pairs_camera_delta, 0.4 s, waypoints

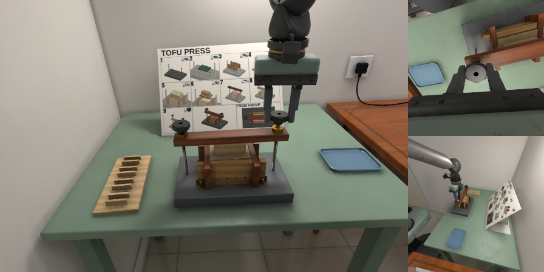R 159 -43 487, 6 86 50, -99 -3 16, 37. Base. Camera 1156, -6 -86 -50

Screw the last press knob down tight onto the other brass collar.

position x=+1 y=+3 z=+3 grip=-10
